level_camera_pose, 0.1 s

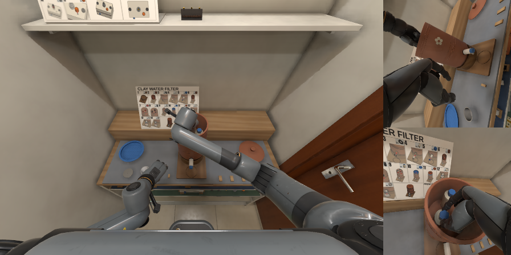R -37 542 440, -32 95 4, 55 15 82, 11, tips 15 25 124, 25 60 126, 6 45 63, -13 42 57. L -165 623 238, -30 89 34, -58 11 -81, 20, tips 17 -21 124, 26 -72 125, 6 -44 74, -13 -40 66. Base. Head 0 50. Camera 876, 0 77 64, 100 0 0
R491635360468595504555515582011t500500500i500500500m500500500r500500500 L459656309470589534442511419020t500500500i500500500m500500500r500500500 B500500500 E500500

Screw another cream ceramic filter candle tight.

R491636360468595503555516582014t500497500i500503500m500500501 Lt500501500i500499500r500499499 E501500
